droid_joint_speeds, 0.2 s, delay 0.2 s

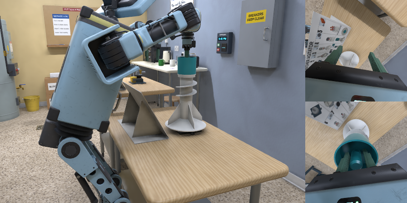R joints 136 0 -102 68 -63 89 97, 509 45 399, 0 0 -100, 52 85 0, 40. L joints 132 67 -89 112 105 -106 -25, 420 353 401, 0 0 -100, 95 31 0, 80. Torso joints 447. Base. Camera -125 -1123 494, 34 91 -24, 94 -35 -1

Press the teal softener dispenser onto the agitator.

[0.03, -0.01, 0.02, -0.05, 0.02, 0.05, -0.02, 0.63, 0.00, 0.00, 0.00, 0.00, 0.00, 0.00, 0.00, 0.27, 0.000, 0.000, 0.000, 0.00]
